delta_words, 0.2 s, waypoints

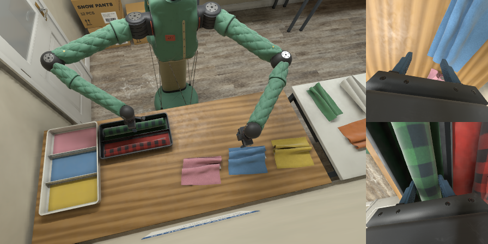R -335 1229 544, 0 100 -1, 21 -1 -98, 53. L 371 1133 409, -2 100 9, 21 9 -97, 72. Base. Camera 1272, 1 90 43, 100 -1 0

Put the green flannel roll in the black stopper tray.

R down 8 close 6 L away 1 tipaway 0 B500500500
